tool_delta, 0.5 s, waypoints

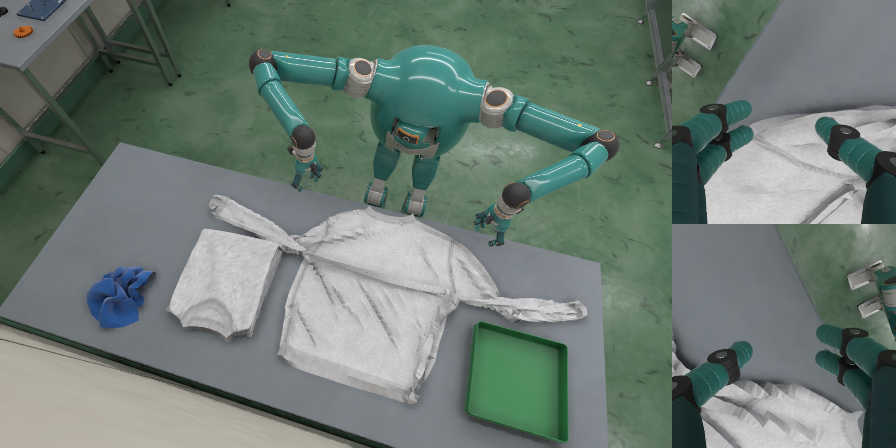R -93 1114 762, -1 100 -2, 68 2 74, 50, tips 0 -34 145, 12 33 147, -12 33 146. L 508 1117 561, 0 100 -2, 33 -2 -94, 50, tips 0 34 146, 12 -33 147, -12 -33 147. Base. Camera 1218, 1 88 47, 100 -1 0

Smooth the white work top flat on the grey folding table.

R418515522502498432501t500500500i500500500m500500500 L437453521498498561501t500500500i500499500m500500500 B500500500
